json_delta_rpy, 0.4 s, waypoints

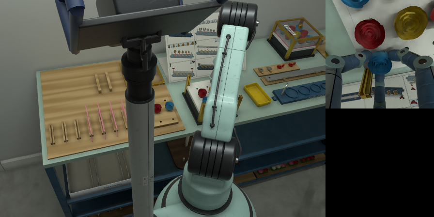R 447 -305 97, 0 0 -100, 72 69 0, 31, tips 0 -23 146, 21 12 146, -20 11 147. Base. Camera -389 317 1030, 60 -26 -75, -32 -94 7

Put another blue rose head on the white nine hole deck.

{"arm": {"position": {"x": 0.0, "y": -0.1, "z": -0.2}, "rotation": {"roll": 0.2, "pitch": -0.1, "yaw": 0.1}, "grip": 0.27, "thumb": {"thumb_x": 0.0, "thumb_y": -4.2, "thumb_z": 0.1}, "index": {"index_x": 2.8, "index_y": 1.5, "index_z": 0.1}, "middle": {"middle_x": -3.9, "middle_y": 3.0, "middle_z": 0.1}}, "base": {"forward": 0.0, "left": 0.4, "turn_left": 0.0}}
